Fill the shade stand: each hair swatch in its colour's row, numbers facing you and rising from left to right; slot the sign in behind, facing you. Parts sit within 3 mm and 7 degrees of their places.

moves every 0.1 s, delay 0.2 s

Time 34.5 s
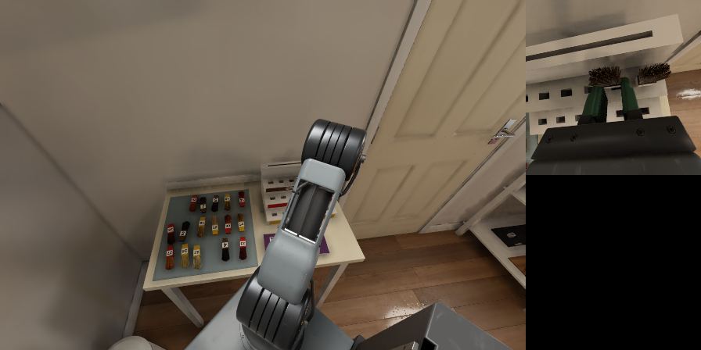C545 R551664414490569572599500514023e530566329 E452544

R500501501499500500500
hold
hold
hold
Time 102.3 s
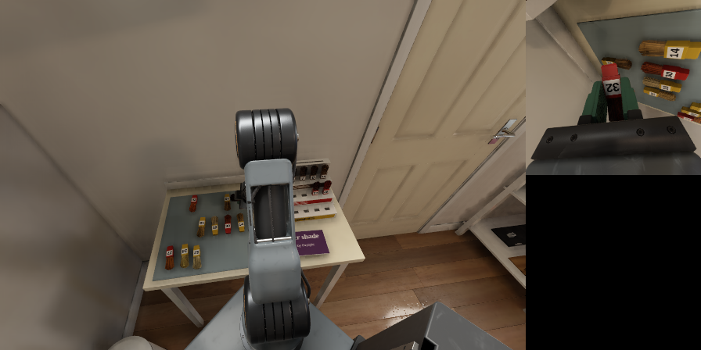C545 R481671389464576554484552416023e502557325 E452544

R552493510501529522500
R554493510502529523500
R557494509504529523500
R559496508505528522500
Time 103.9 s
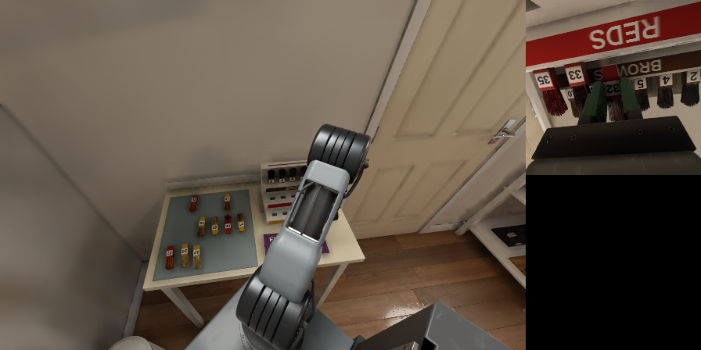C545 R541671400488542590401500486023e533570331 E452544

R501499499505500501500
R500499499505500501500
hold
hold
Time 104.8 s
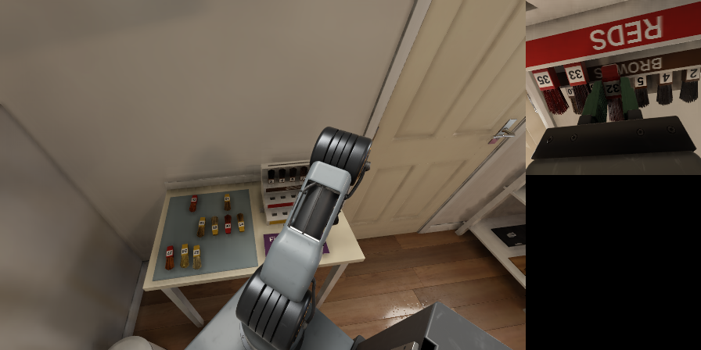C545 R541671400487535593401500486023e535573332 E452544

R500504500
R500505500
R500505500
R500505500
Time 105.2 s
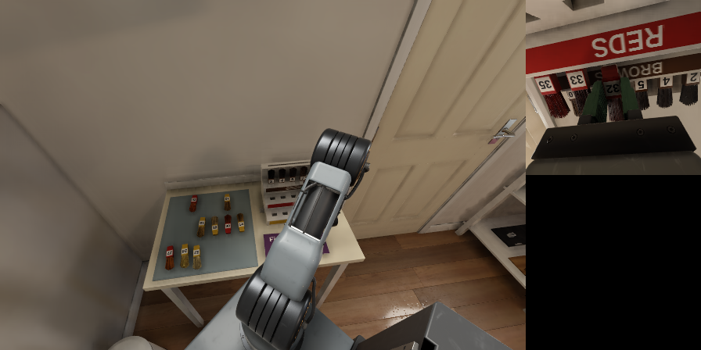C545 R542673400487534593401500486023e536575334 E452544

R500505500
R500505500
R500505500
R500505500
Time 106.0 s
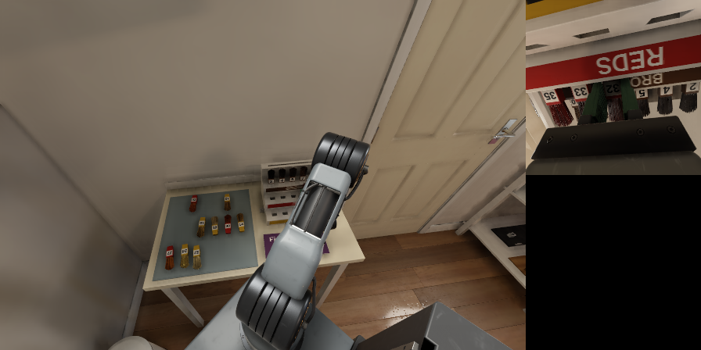C545 R541677400487534593401500486023e537578336 E452544

hold
hold
hold
hold
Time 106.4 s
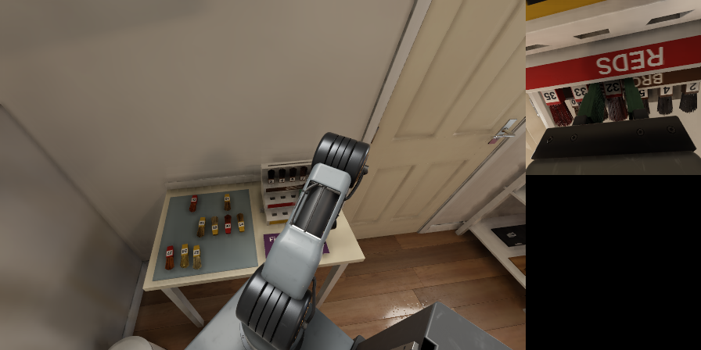C545 R542677400487534593401500486032e537578336 E452544

R501496489
R499491480500498500500
R485480480502491499500
R466472485504482498504
R450472491505473497500
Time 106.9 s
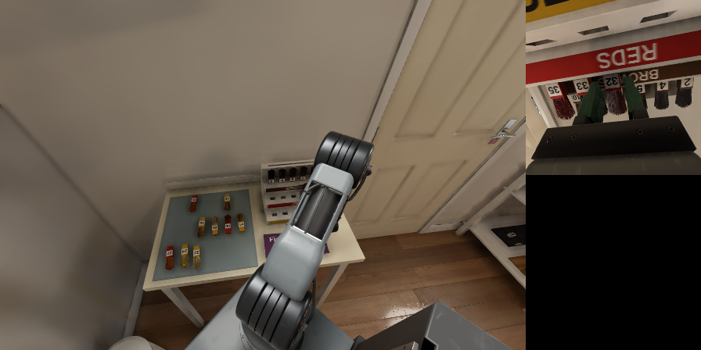C545 R540674395484534593401500483032e537573332 E452544

R439475495506466497500
R434480494507463496500
R433484489507461496500
R436489484506460496500
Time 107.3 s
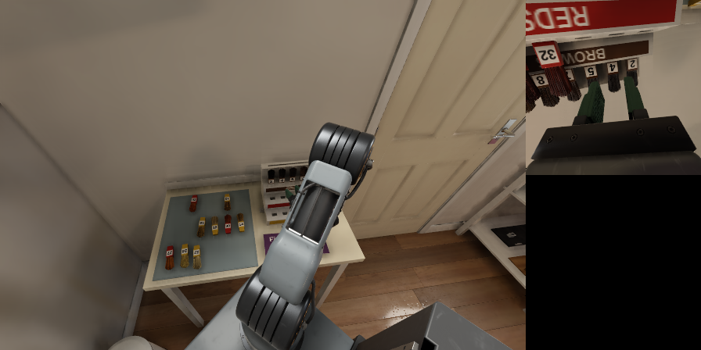C545 R517662390448529580418508444032e530567329 E452544

R441493480505459495500
R448497477505459495500
R454500475505460495500
R460503473504460494500
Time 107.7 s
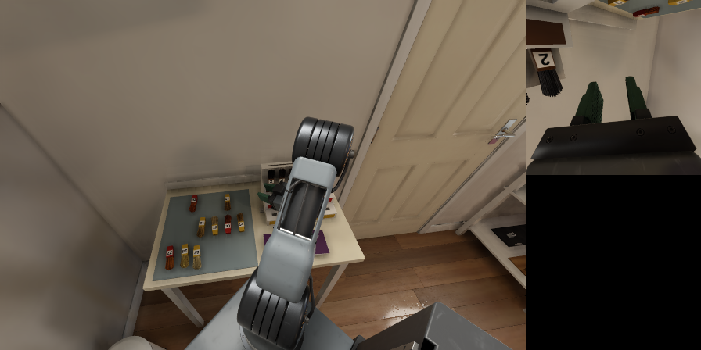C545 R491658382413529540465519408036e522566332 E452544

R466507473504459493500
R473511476504460492500
R479514479504460491500
R485516482503460491500
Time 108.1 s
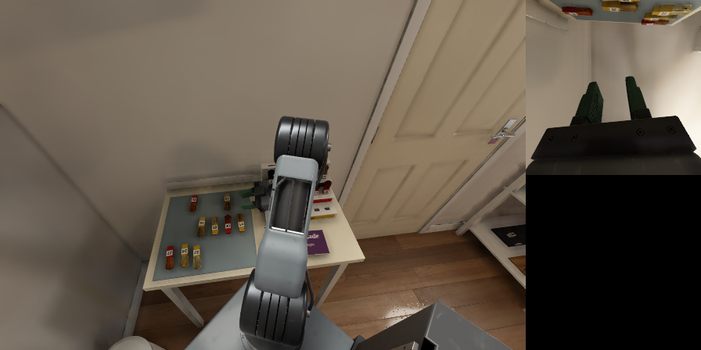C545 R474660371408537485525526407036e512569337 E452544

R489518487504461490500
R491521493505462489500
R492524499505463488500
R492527506506463488500
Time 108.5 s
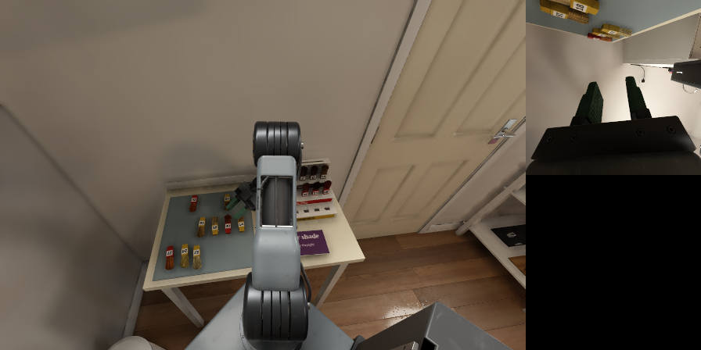C545 R468668364439552440577523441036e499576344 E452544

R491530512507464488500
R489532515507469488500
R488532515506475490500
R491527511504484494500
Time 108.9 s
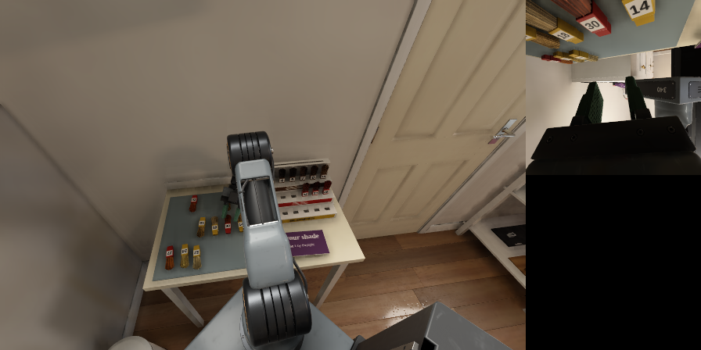C545 R464680367489565425599509493036e483589349 E452544

R495520506503492497500
R499511502
hold
hold
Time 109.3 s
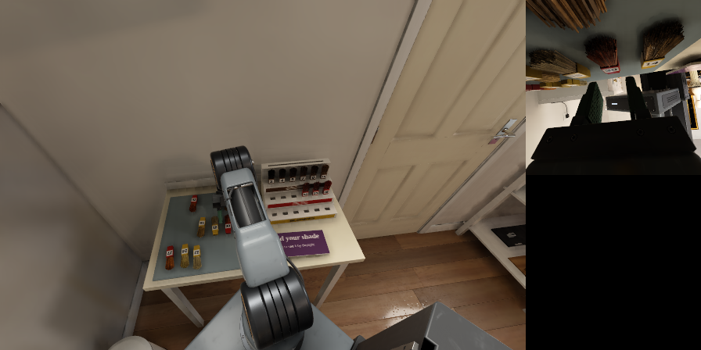C545 R461691372511569429599500515036e477598350 E452544

R500500500500500500500
R500501500
R500506500
R500510500
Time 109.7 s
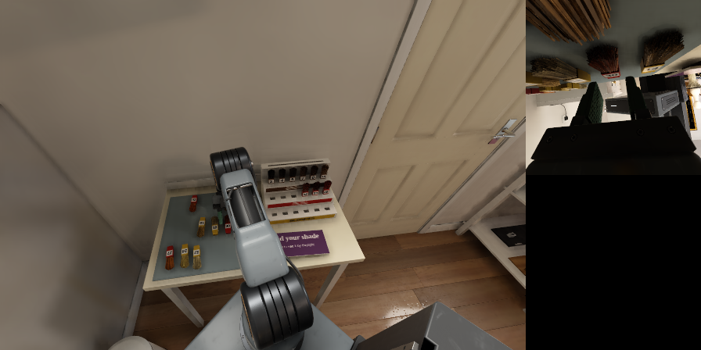C545 R461691372511569429599500515036e477598350 E452544

R500510500
R500507499500500500478
R500505499
hold
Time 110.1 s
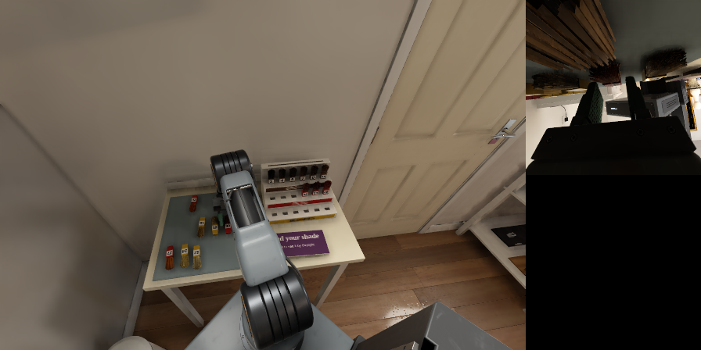C545 R461695372511569429599500514036e477601351 E452544

hold
R500500500
hold
hold
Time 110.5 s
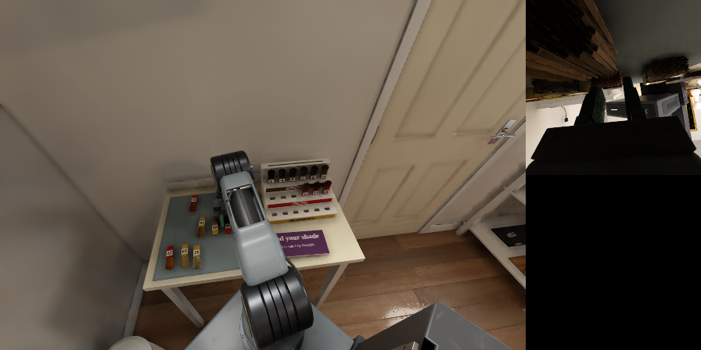C545 R461696371511569429599500514023e477601351 E452544

hold
hold
R500491500
R503481500501500500500
R515474497506501498500
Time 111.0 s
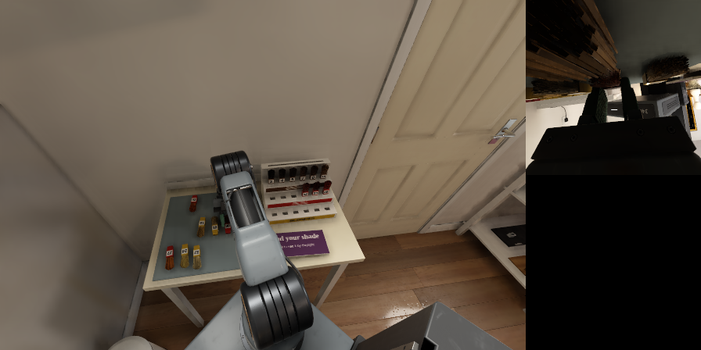C545 R461694371511569429599500514023e477600351 E452544

R529473496511502497500
R544478501517503495500
R554485507522503494500
R558490511525502494500
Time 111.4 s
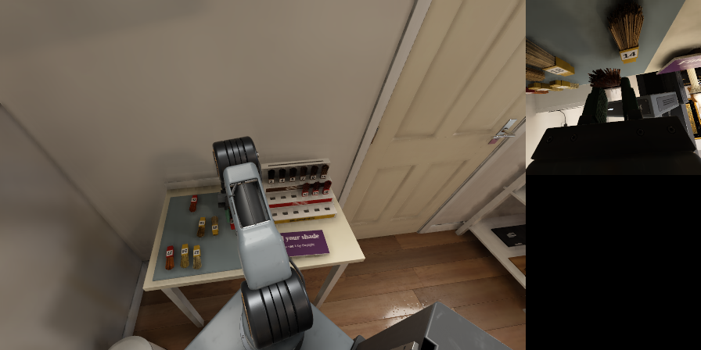C545 R473684371512580441599493511023e484582345 E452544

R559492513526502495500
R559492515527501496500
R558492516529499496500
R557490518532497498500
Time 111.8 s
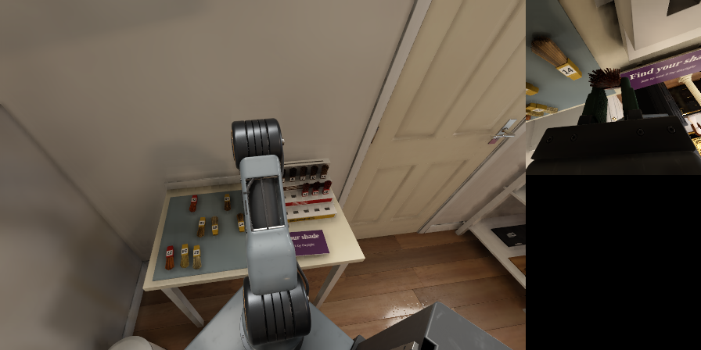C545 R499680377516596476599484503023e497567336 E452544

R554488520534496500500
R547485520535494503500
R537483520535492506500
R525484519532491508500
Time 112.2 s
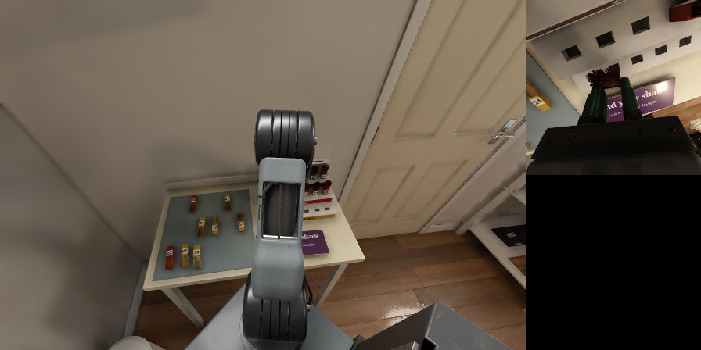C545 R522675385514596526599485501023e509558325 E452544

R516487518528491509500
R508494517522491510500
R505501517517493508500
R502506514510496505500
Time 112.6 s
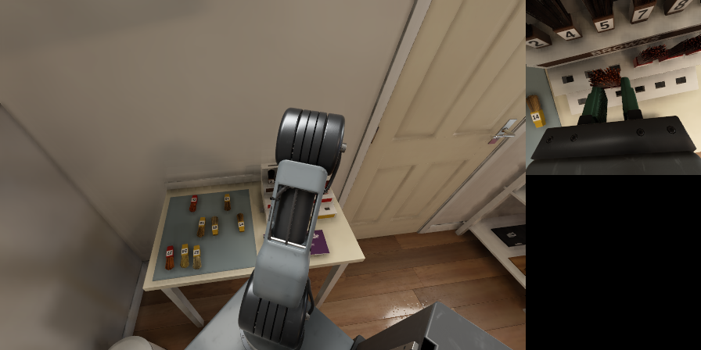C545 R530670393496577563599496510023e518557322 E452544

R500509510504498502500
R500506505
R500502502501500500500
hold
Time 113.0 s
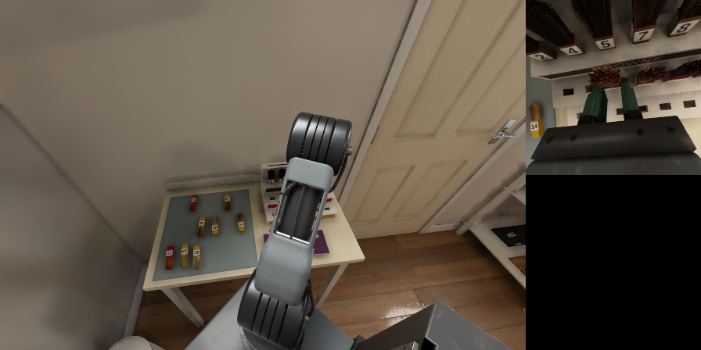C545 R530673397490571570599500514023e522562327 E452544

R500500499
hold
R500502499
R500503499501501500500
R500503499
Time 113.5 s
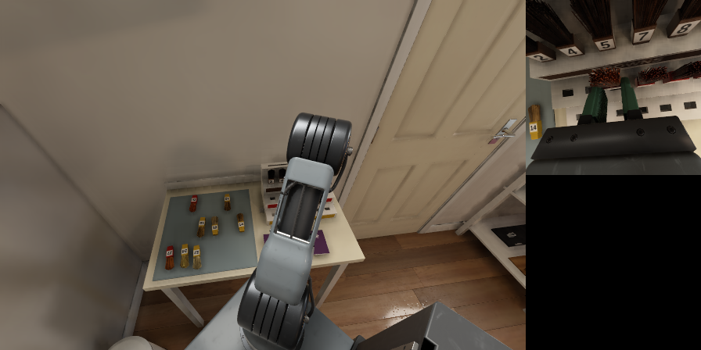C545 R530673397490570570599500514023e522562327 E452544

R500503500
R500503500
R500504500
R500505500
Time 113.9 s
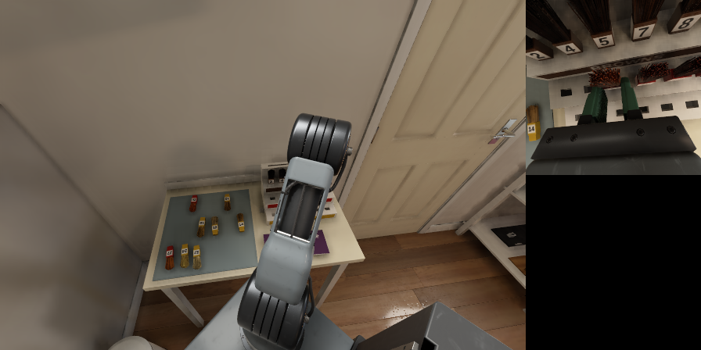C545 R530674397490570571599500513023e522563328 E452544

R500506500
R500506500
R500505500
R500504500
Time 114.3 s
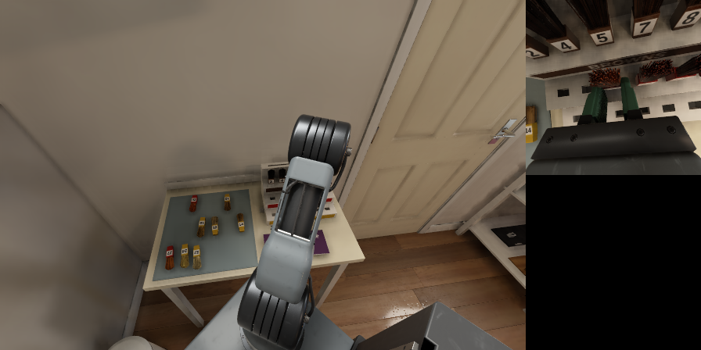C545 R530677397490570571599500513023e523565330 E452544

R500504500500500500514
R500503500500500500509
hold
R500500500
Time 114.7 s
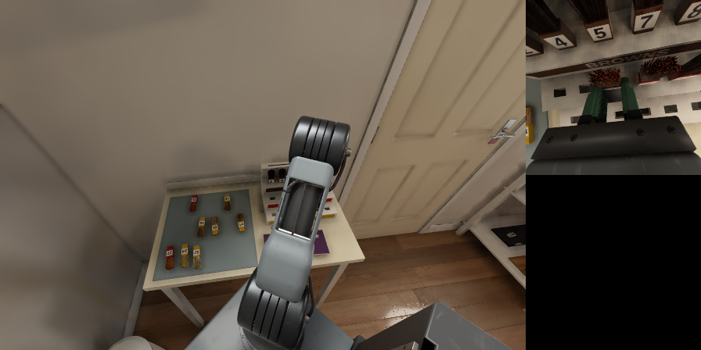C545 R530678397490569571599500513023e523566331 E452544

hold
hold
hold
hold
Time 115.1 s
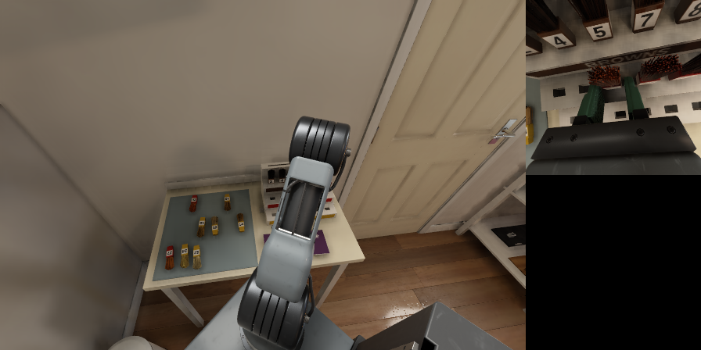C545 R530678397490570571599500513032e523566331 E452544

hold
R500493493
R499485485
R486481481499500499500
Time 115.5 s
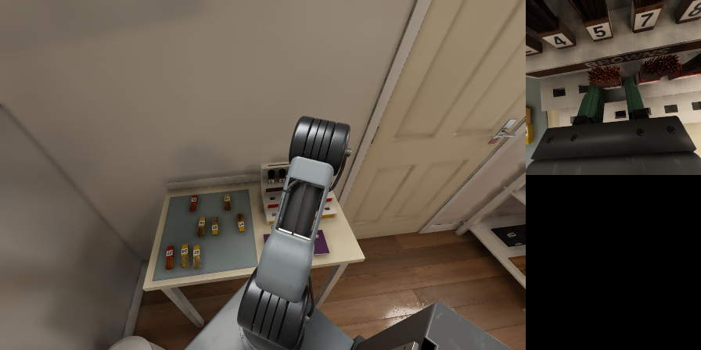C545 R530677395490570571599500514032e523564329 E452544

R470482482498500497504
R458489489498501494500
R455498496498502492500
R458504503497503491500
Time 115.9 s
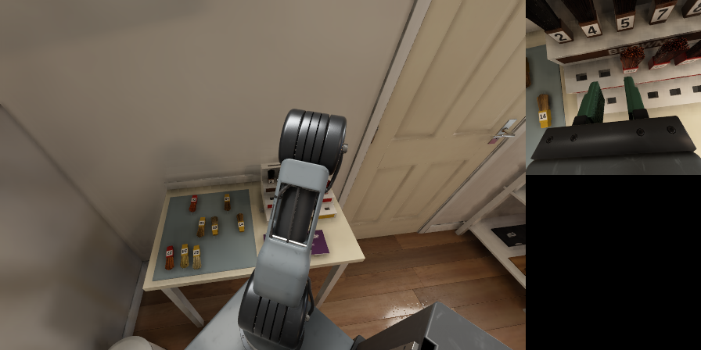C545 R519670389495571570599495513032e514557322 E452544

R462506507497504491500
R462507510497505492500
R460508512497505493500
R456509512496504494500
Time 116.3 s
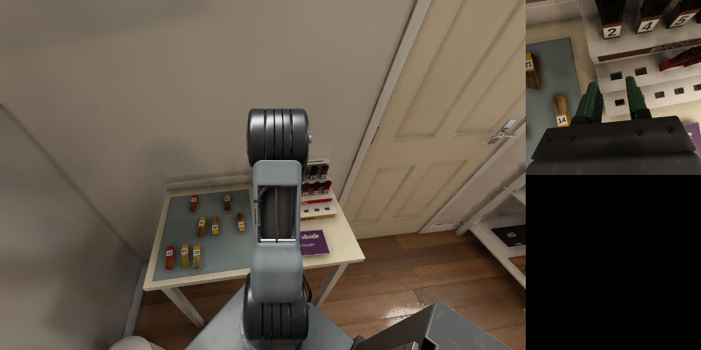C545 R501672391508574567598482507036e499558325 E452544

R452510512495504496500
R446511511494504499500
R443512509494503501500
R441513507494501503500
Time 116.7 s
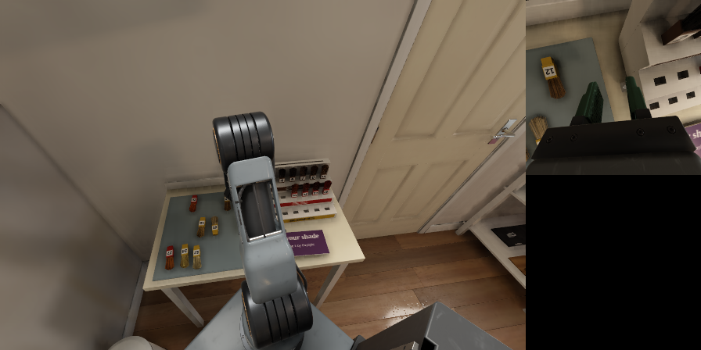C545 R479677396517578560597477503036e484563329 E452544

R440513506494501505500
R440512505494500506500
R439512504494499507500
R439512504495499508500
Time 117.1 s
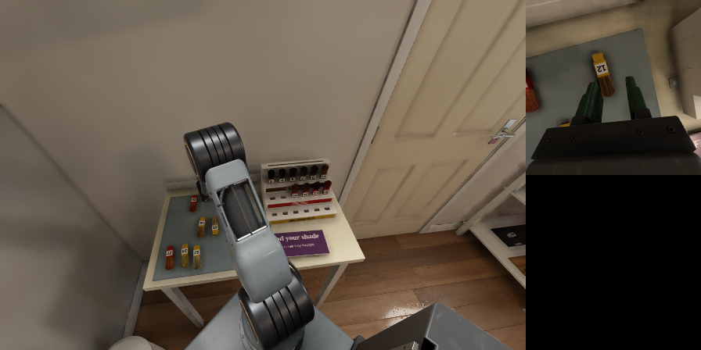C545 R452683399513584553598483503036e471572331 E452544

R442513505495499509500
R449513507496498508500
R459512508498498507500
R474511509499499505500
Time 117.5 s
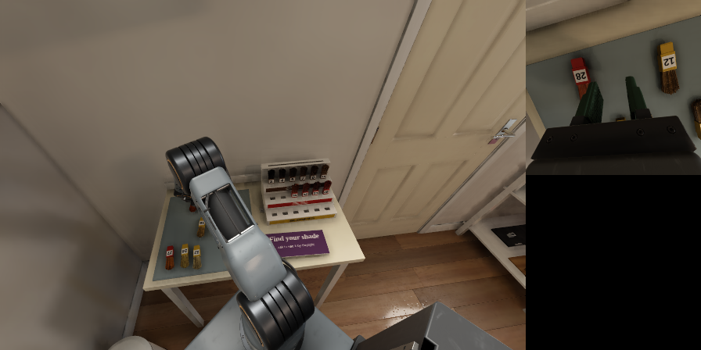C545 R426688401502589546600495506036e461582333 E452544

R486509510499499503500
R495505507
hold
hold
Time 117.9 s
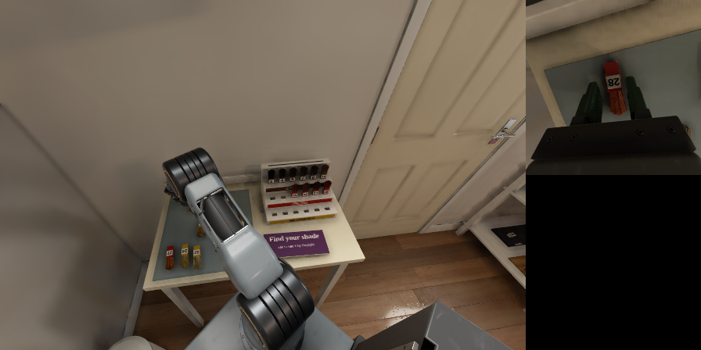C545 R417692404497589545600500508036e458589335 E452544

hold
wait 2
R501500500
hold
hold
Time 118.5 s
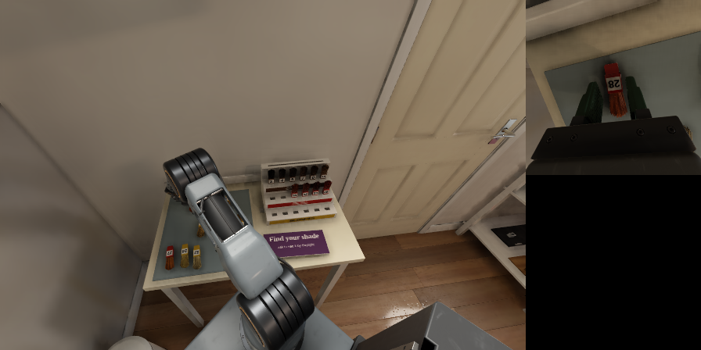C545 R418692404497589545600500508036e458589335 E452544

hold
R500505501
R500511501500501501500
R500511500
R500507500500500500478
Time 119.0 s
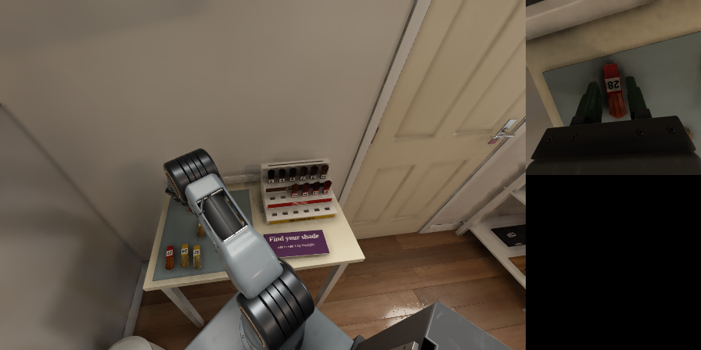C545 R418695404497589545600500507036e458590336 E452544

R500504500
hold
R500501500
hold
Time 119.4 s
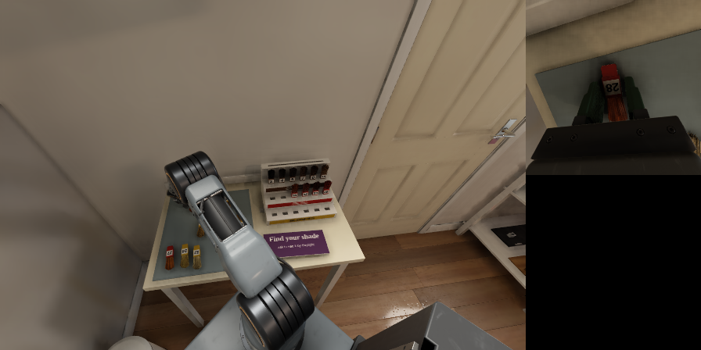C545 R418697404497589545600500507024e457592336 E452544

hold
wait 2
R500490499
R503479498500502502500
R514471494499510509500
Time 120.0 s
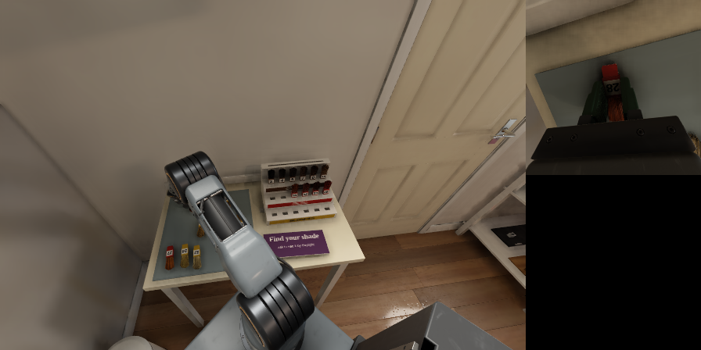C545 R418695404497589545600500507023e458591336 E452544

R527471491497518516500
R536475491496525521500
R541481492496529524500
R542485494496530524500
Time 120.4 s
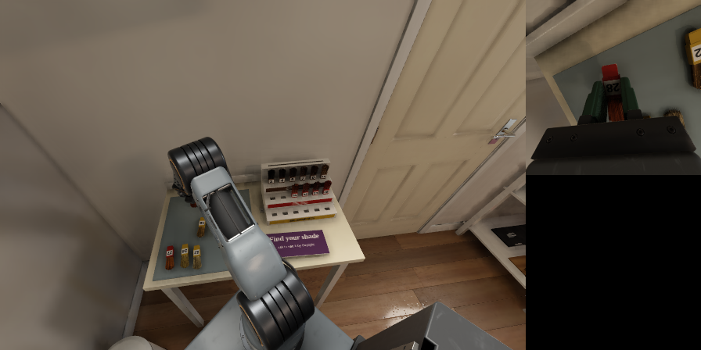C545 R428683401488589544596522482023e467576333 E452544

R542487494496530524500
R540488493496530524500
R539489493496529524500
R538490494496529524500
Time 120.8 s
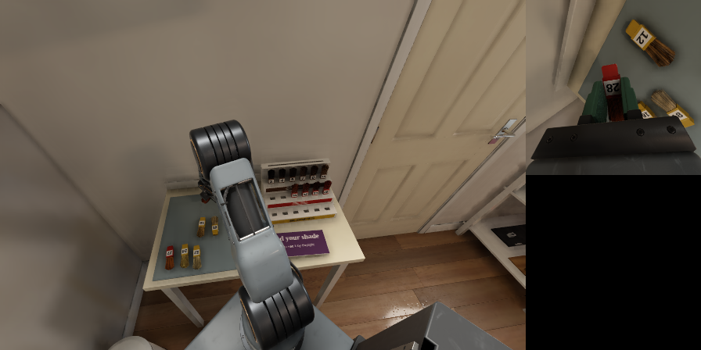C545 R447677398475585547563551442023e480566330 E452544

R538491495496529524500
R538491495496529524500
R538491495497528524500
R538491495498528524500
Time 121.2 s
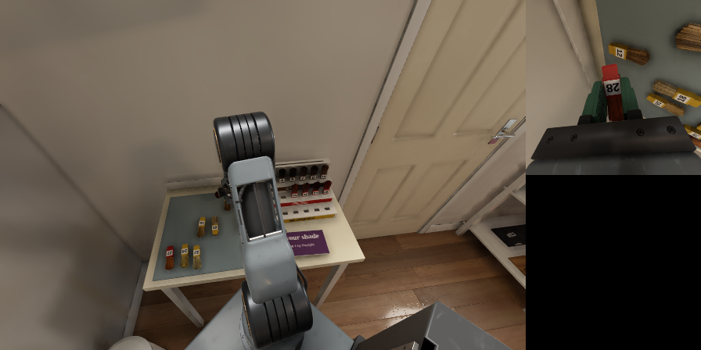C545 R464673395467577555510560421023e491561328 E452544

R539491495498529524500
R540491496499528525500
R541492497500528525500
R542493498500528525500
